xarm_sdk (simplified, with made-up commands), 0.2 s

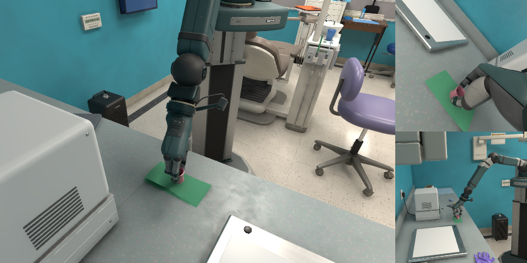R 640 -364 33, -1 0 -100, 84 -55 -1, 10, tips 15 28 124, 16 62 126, 7 44 63. Camera 1051 -454 450, -78 25 -58, 28 96 4
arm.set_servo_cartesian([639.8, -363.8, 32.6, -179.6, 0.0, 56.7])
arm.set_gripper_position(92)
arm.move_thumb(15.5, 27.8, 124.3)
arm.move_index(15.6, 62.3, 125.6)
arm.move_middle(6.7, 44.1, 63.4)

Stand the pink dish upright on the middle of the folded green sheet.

arm.set_servo_cartesian([639.3, -364.9, 21.6, -179.7, 0.2, 56.7])
arm.set_gripper_position(0)
arm.move_thumb(16.3, 39.5, 121.5)
arm.move_index(17.1, 52.1, 122.3)
arm.move_middle(6.7, 44.1, 63.2)
